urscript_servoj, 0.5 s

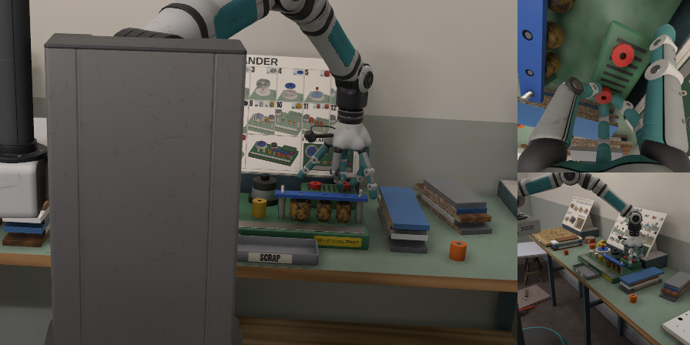R joints 42 64 65 0 52 -2, 564 -453 59, 0 0 -100, 76 -65 0, 22, tips 0 -19 146, 100 -33 140, 11 16 146, -11 16 146, -89 -29 145. Torso joints 830. Base. Camera -1178 -19 646, 94 -12 -31, -11 -99 5
servoj([0.7335, 1.1116, 1.1285, 0.0024, 0.8999, -0.0308])
rq_move(220)
set_thumb([0.000, -0.019, 0.146])
set_index([0.100, -0.033, 0.140])
set_middle([0.011, 0.016, 0.146])
set_ring([-0.011, 0.016, 0.146])
set_little([-0.089, -0.029, 0.145])
set_torso([0.830])
set_base([0.000, 0.000, 0.0000])

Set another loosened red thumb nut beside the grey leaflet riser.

servoj([0.7335, 1.1159, 1.1280, 0.0021, 0.8951, -0.0325])
rq_move(216)
set_thumb([0.000, -0.020, 0.146])
set_middle([0.012, 0.016, 0.147])
set_ring([-0.011, 0.017, 0.146])
